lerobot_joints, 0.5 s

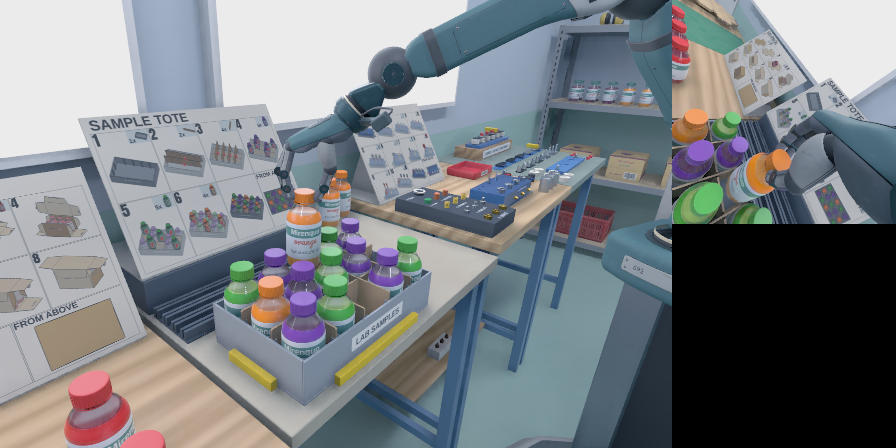R joints 31 28 89 20 0, 635 -327 200, 9 -6 -99, 86 -51 10, 28, tips 15 24 124, 21 67 126, 4 68 125. Torso joints 610. Base. Camera 888 293 412, -42 -83 -37, -90 44 3
{"j1.pos": 30.9, "j2.pos": 28.4, "j3.pos": 88.9, "j4.pos": 19.8, "j5.pos": -0.4, "grip.pos": 29, "thumb_x.pos": 14.7, "thumb_y.pos": 24.3, "thumb_z.pos": 124.2, "index_x.pos": 21.2, "index_y.pos": 67.0, "index_z.pos": 125.7, "middle_x.pos": 4.2, "middle_y.pos": 67.9, "middle_z.pos": 125.0, "t1.pos": 609.8, "forward.pos": 0.0, "left.pos": 0.0, "turn_left.pos": 0.0}

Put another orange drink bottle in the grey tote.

{"j1.pos": 30.6, "j2.pos": 28.8, "j3.pos": 90.0, "j4.pos": 18.2, "j5.pos": -0.2, "grip.pos": 14, "thumb_x.pos": 17.1, "thumb_y.pos": 45.9, "thumb_z.pos": 118.2, "index_x.pos": 20.2, "index_y.pos": 52.5, "index_z.pos": 121.5, "middle_x.pos": 4.7, "middle_y.pos": 61.0, "middle_z.pos": 122.8, "t1.pos": 609.8, "forward.pos": 0.0, "left.pos": 0.0, "turn_left.pos": 0.0}
